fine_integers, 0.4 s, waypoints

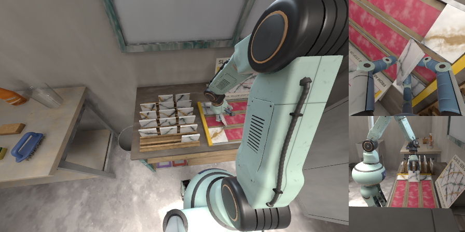R 408 -129 100, 2 -44 -90, -1 90 -44, 45, tips 0 -35 146, 24 16 145, -24 16 146. Base. Head -6 57. Camera 37 203 710, 54 -5 -84, -10 -100 0
40766,-12856,9961,-189,30429,-7136,4549,0,-3452,14625,2399,1588,14546,-2423,1586,14563,0,0,0,-992,10014

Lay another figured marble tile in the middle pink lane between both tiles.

40967,-11029,7232,-207,30459,-7084,6515,0,-3883,14635,3597,2056,14692,-3640,2052,14695,-6,-6,1,-964,10012
